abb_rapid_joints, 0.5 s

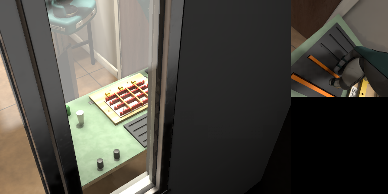R joints -24 70 86 4 -34, 568 220 38, -5 -39 -92, 58 74 -34, 17, tips 15 16 124, 21 47 122, 4 50 121. Torso joints 838. Base. Camera 1104 -1374 1257, -29 69 -66, 92 39 1
MoveAbsJ [-24.0,70.4,86.0,3.9,-33.5], vmax, fine, tool0;
g_MoveTo 17.4;
Set_thumb [14.9,16.1,124.2];
Set_index [20.7,47.4,121.7];
Set_middle [4.5,49.7,121.4];
Set_torso [837.8];
Set_base [0.0,0.0,0.0];

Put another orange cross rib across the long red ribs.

MoveAbsJ [-24.2,71.8,84.8,3.3,-33.5], vmax, fine, tool0;
g_MoveTo 17.2;
Set_thumb [14.7,15.9,124.2];
Set_index [20.7,48.1,121.5];
Set_middle [4.5,50.2,121.2];
